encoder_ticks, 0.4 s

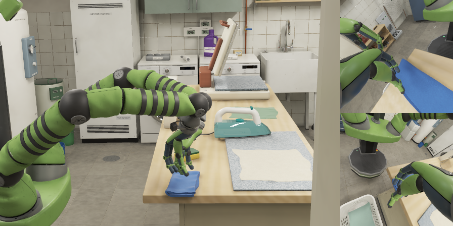R joints 11 42 31 71 -13 89 -110, 642 -183 1008, 10 -9 -99, -65 75 -14, 50, tips 15 8 146, 23 73 144, 6 73 144. L joints -10 55 21 62 -2 74 -93, 664 -37 957, 5 4 -100, 48 87 6, 44, tips 15 -11 147, 23 -70 144, 6 -70 144. Torso joints 405. Camera 713 -1742 1621, -6 97 -25, 100 6 -3
2173,2527,2406,2854,1905,3060,802,50,15,8,146,23,73,144,6,73,144,1940,2678,2287,2750,2023,2894,993,44,15,-11,147,23,-70,144,6,-70,144,405

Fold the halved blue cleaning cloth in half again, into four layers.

2307,2384,2394,2993,1985,2989,833,50,15,8,146,23,73,144,6,73,144,1916,2662,2273,2869,2080,2665,1159,44,15,-11,147,23,-70,144,6,-70,143,405
